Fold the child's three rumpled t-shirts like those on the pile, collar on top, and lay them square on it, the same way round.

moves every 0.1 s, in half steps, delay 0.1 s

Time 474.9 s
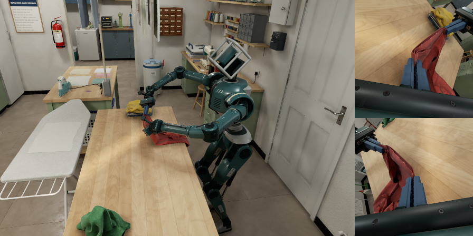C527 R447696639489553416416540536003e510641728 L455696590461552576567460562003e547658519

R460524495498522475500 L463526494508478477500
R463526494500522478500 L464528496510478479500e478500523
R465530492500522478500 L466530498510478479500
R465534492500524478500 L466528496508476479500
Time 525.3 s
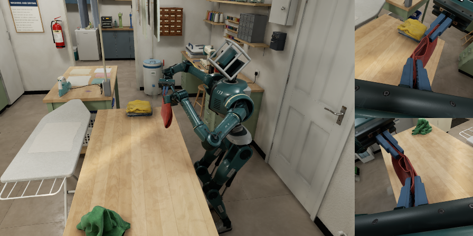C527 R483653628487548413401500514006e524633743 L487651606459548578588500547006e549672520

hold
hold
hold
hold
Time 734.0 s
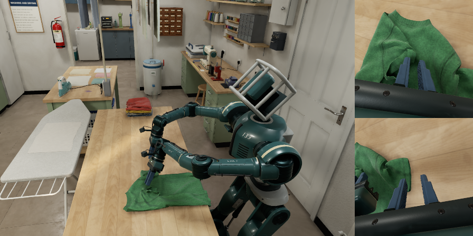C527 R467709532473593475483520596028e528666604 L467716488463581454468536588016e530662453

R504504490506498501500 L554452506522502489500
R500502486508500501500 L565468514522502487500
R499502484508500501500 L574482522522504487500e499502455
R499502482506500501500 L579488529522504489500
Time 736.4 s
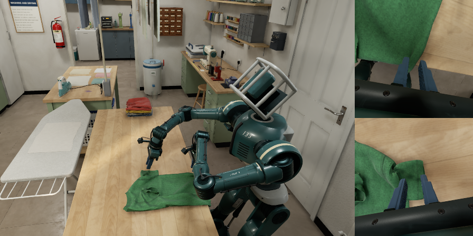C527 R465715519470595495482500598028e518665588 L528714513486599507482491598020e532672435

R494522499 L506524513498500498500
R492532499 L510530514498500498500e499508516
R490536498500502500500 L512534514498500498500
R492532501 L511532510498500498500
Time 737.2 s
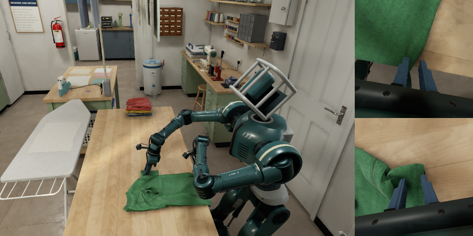C527 R463726519470595495483500598028e519670586 L530724517489599504481494598020e533676440

hold
L500500500
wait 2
L500502500
R498502500 L500504500
R498506500 L500504500
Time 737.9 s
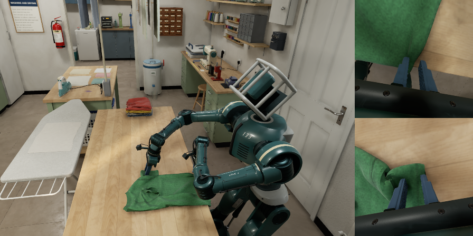C527 R463726519470595495483500598028e519671586 L531725517489599504481494598020e533677440

R498508500 L498504500
R498506500 L498506500
R498506500 L500506502
L500506502
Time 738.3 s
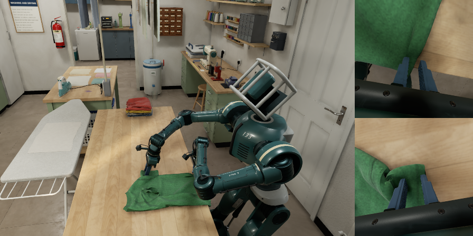C527 R463727519470595495483500598028e519671585 L530726517489599504481494598020e534677440

hold
R500508500
L498506500
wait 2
R500508500500500500490 L498506500500500500480
R500506500500500500490
R500508500500500498490 L500504502
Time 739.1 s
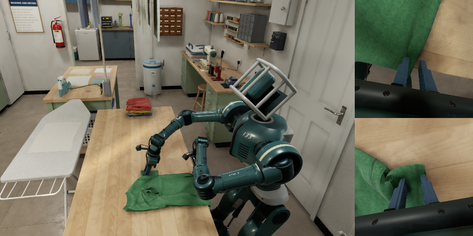C527 R463727519469595495483500598026e519671585 L530726517489599504481494598016e534677440

R500508502500500498491 L500504502
R500508502500500500491
hold
R500506500500500498495
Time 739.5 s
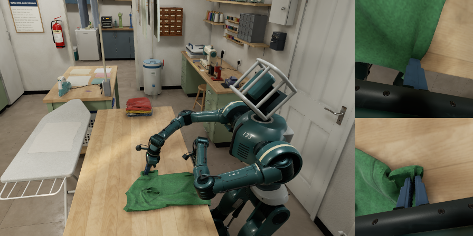C527 R462727518469595495483500598007e519671585 L530726517489599504481494598000e534677440

hold
R500508500
L500506500
hold
hold
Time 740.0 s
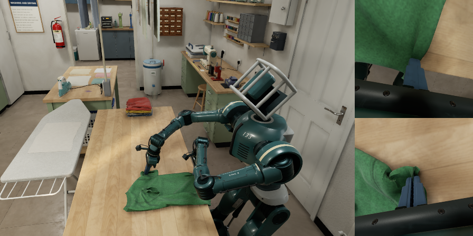C527 R462727518470595495483500598003e518671585 L530726517489599504481494598000e534677440

hold
L500504502
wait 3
L498500500
L498496500
L498490500
L496484499500498500500
L496484499
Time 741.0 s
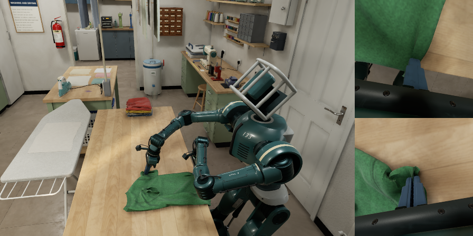C527 R462727518470595495483500598003e518671585 L530725517489599504481494598000e533677440

L500488500
hold
hold
hold
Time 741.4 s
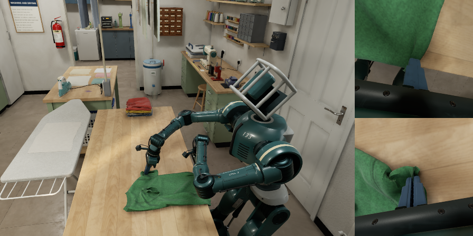C527 R462727518470595495483500598003e518671585 L530722516489599504481494598000e533676440

hold
L498500498498500500528
L501498496496500499500
L503498492494500499500
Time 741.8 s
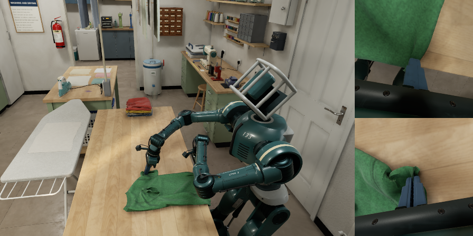C527 R462727518470595495483500598003e518671585 L530722516489599503481495598000e533675440

L506498491492502499500
L503498492494502499500
L501500496496500499500
hold
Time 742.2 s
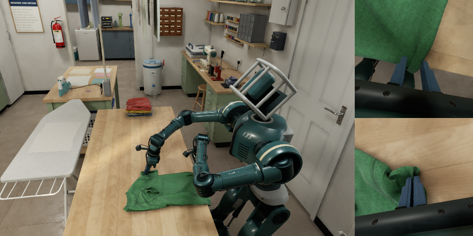C527 R462727518470595495483500598003e518671585 L531722515490599499481499598028e533675441

L500500498
hold
hold
L498504502498500498500
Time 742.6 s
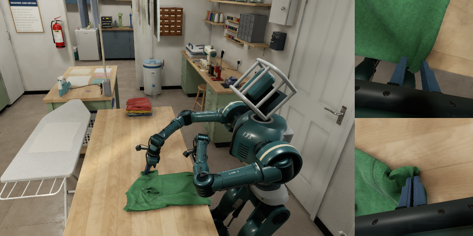C527 R462727518470595495483500598003e518671585 L531722514490599498481500598028e533675441

L497508504496500497500
L497514506494500499500
L499518508492500499500
L497516506492500499500
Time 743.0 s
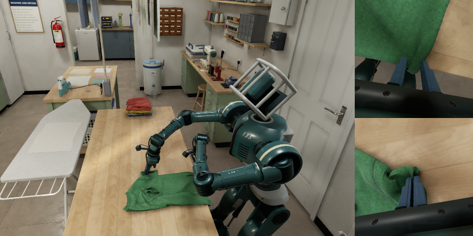C527 R462727518470595495483500598003e518671585 L531723515491599496481503598028e533675443

L497510504494500499500
hold
hold
hold
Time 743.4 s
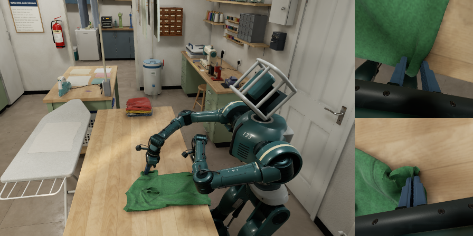C527 R462727518470595495483500598003e518671585 L531726516492599491481507598028e533675446

L498502500
L498504500
L498506500
L500506500
L500506500
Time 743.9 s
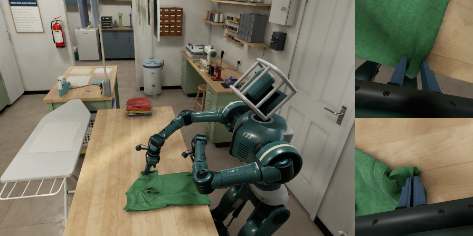C527 R462727518470595495483500598003e518671585 L530726516492599491481507598028e533675446

L498506500
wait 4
L500506498500500500490
L500506498500500500490
L498506498498500500490
L498506498498500500491
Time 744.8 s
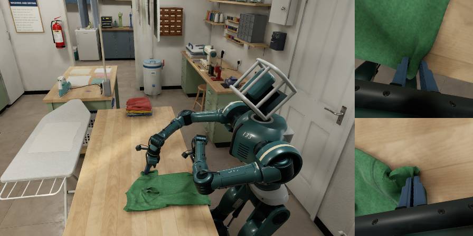C527 R462727518470595495483500598003e518671585 L530726516491599492481506598018e533676446

L498506498498500500491
L500504500500500500495
hold
hold
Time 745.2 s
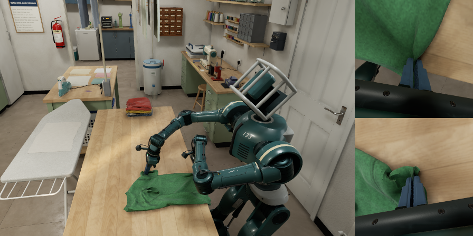C527 R462727518470595495483500598003e518671585 L530726516491599491481507598004e533675446

L500506500
hold
L500506500500500498490
hold
hold
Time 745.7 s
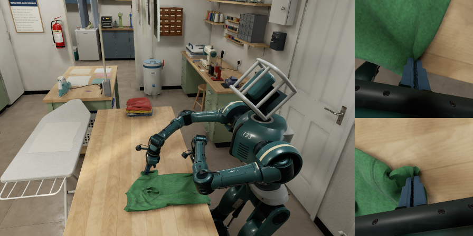C527 R462727518470595495483500598003e518671585 L530726516492599491481507598004e533676446

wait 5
R502504502 L500502500
R501502504 L500500500502500500500
R502496510 L500498498506500503500
R503492517500498500500 L500494498508500503500
R503490519 L498492500508500501500
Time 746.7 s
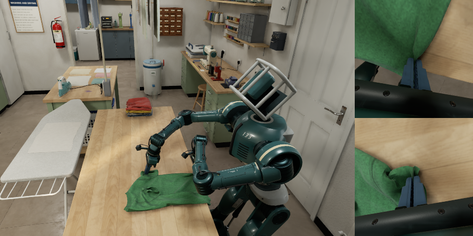C527 R463727519470595495483500598003e519671586 L530726515491599493481505598004e533676445

R503494517500500500500 L498494500506500501500
R502498512 L498498500504500501500
R501500508
hold
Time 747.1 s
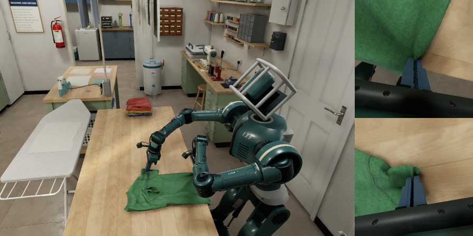C527 R463725523470595495482500598003e520670589 L530725515490599498481500598004e533676442

hold
hold
R503496496 L502498500502500500500
R503490494502500500500 L502494500504502501500
R502482490506500503500 L500492498508502503500
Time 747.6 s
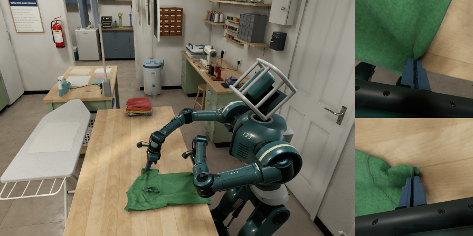C527 R464725523470595495482500598003e520670589 L530725515490599498481500598004e533676442

R502476486508500503500 L501492494510500504500
R503466482510500504500 L499490492514500504500
R501462480511500506500 L499488492517500507500
R504462472513500506500 L502488490519500507500
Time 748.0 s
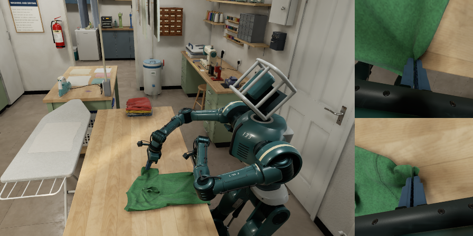C527 R464720520468595500482494598003e518668586 L530723514488599505482493598004e533676437

R507468469513500506500 L502488488519500505500
R508474463513500506500 L502488486517500505500
R509478457513500506500 L502490486515500504500
R509480453511500506500 L502494486514500502500
